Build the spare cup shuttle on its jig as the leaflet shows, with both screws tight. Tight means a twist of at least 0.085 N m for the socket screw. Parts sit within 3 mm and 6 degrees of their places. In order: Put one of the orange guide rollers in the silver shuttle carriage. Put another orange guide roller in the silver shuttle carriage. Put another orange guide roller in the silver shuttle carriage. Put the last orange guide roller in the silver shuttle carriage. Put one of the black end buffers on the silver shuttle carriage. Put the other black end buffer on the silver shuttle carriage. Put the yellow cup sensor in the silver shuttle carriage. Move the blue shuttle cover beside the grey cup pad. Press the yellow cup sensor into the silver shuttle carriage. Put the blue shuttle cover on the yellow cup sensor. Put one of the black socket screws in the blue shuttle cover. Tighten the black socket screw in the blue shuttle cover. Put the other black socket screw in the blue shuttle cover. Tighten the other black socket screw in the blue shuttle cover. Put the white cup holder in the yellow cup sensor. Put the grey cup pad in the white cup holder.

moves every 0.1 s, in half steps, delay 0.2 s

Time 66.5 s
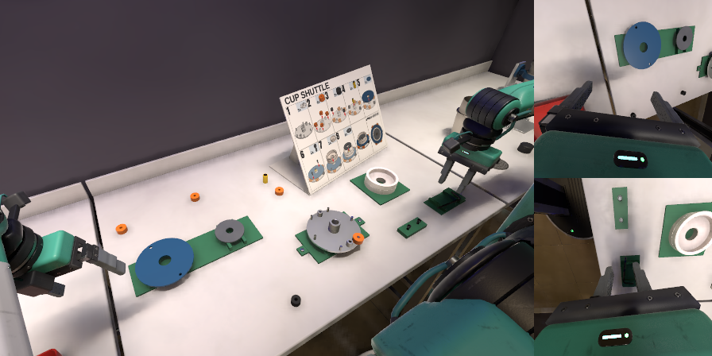C539 R620622397500600500439500579037e707565429 L423614326526593527594469517110e466589243

L490540562509520506500e487514557
L493536565509522506500e488510558
L493532565507522507500e486504562
L492526568507522510500e485500565
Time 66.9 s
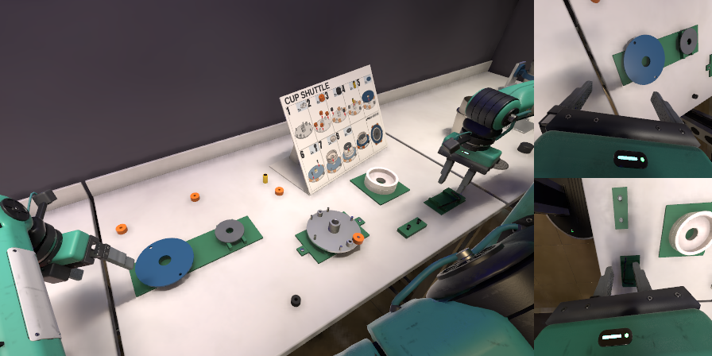C539 R619622397500600500439500579037e707565429 L420627339530591528595469498110e464593254

L491520566506524513500e487494564
L491514563504524514500e487490564
L492510560503524512500e489486563
L494508557502526513500e489482563
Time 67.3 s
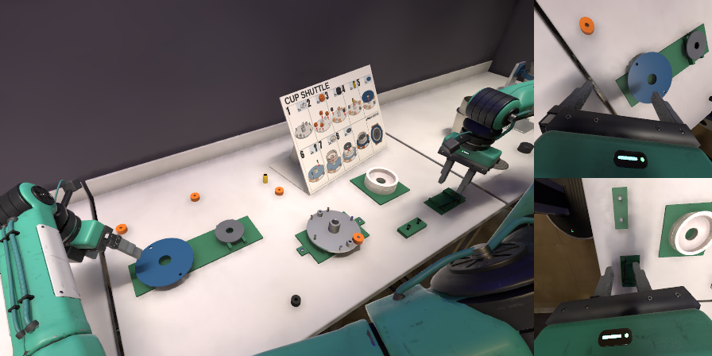C539 R619622397500600500439500579037e707565429 L418633354529592527595476480110e461593267

L496508555500528514500e491480563
L497506550497528514500e493478562
L497502543496530515500e492474560
L494496538494530516500e494470557
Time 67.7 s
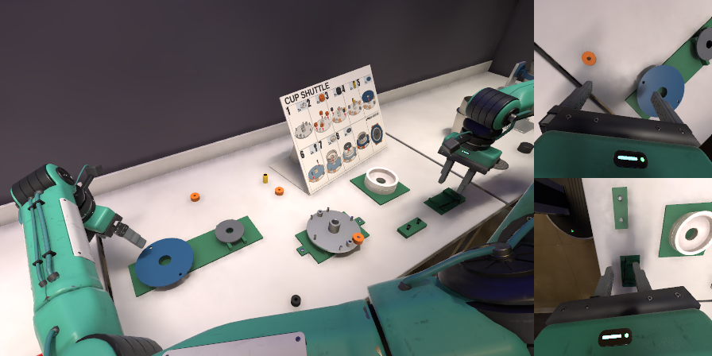C539 R620622397500600500439500579037e707565429 L416636366526594523591484462110e459589280

L492490534493528514500e499468556
L487486528494524513500e498468552
L485482524494524513500e500468548
L483478521494522516500e500468543
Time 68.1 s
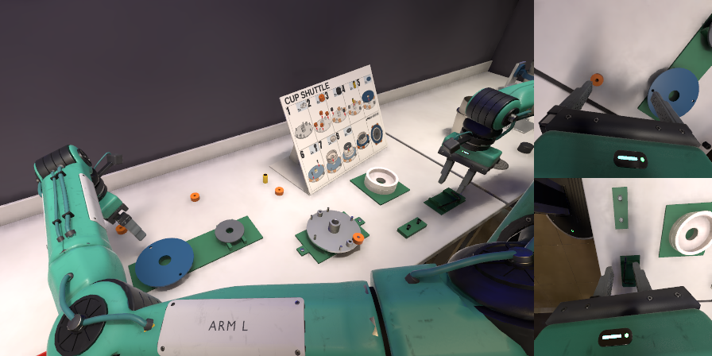C539 R620622397500600500439500579037e707565429 L414636375520597514582491443110e457583291

L483474518494520516500e500468540
L482474512494516513500e502470535
L483474511495514511500e503472534
L482474509495514511500e503474534
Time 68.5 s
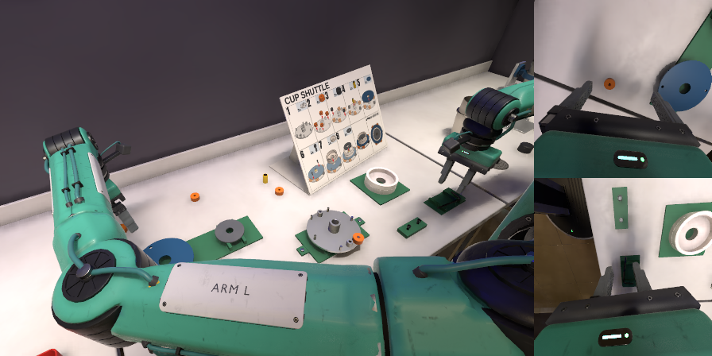C539 R620622397500600500439500579037e707565429 L410632380511599506572496431110e457576299

L484474505495512511500e504476524
L488478503497510509500e502480521
L491482504497506507500e504486521
L492484503499504506500e502488521
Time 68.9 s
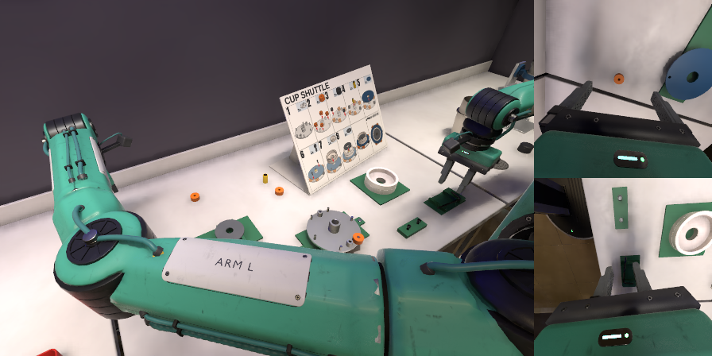C539 R620622397500600500439500579037e707565429 L406627382504600502565499424110e457570304

L496488501498504504500
hold
hold
hold
